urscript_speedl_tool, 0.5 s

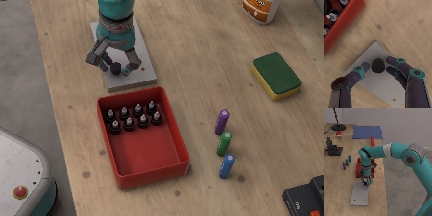R -30 791 640, 0 100 0, -91 0 42, 26, tips 0 -20 123, 10 20 123, -10 20 123. Camera 832, 6 82 57, 100 -8 0

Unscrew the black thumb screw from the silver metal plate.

speedl(in_tool([0.001, 0.000, 0.001, 0.00, 0.00, -0.14]), a=5)
rq_move(224)
set_thumb([0.000, 0.012, -0.002])
set_index([0.000, -0.014, 0.000])
set_middle([0.000, -0.014, 0.000])
